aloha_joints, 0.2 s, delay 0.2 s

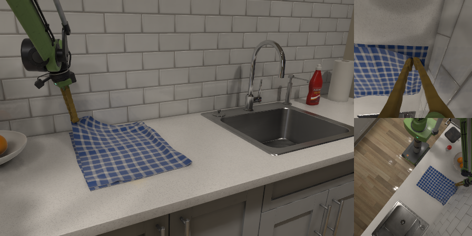R joints -72 48 127 -10 82 58, 353 820 994, 19 8 -98, -25 97 3, 1. Torso joints 359. Camera 251 -263 1352, 42 85 -33, 90 -44 1
[-1.261, 0.832, 2.211, -0.170, 1.428, 1.019, 0.01, 0.359]

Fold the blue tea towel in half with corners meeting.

[-1.289, 0.821, 2.217, -0.175, 1.433, 1.047, 0.00, 0.359]
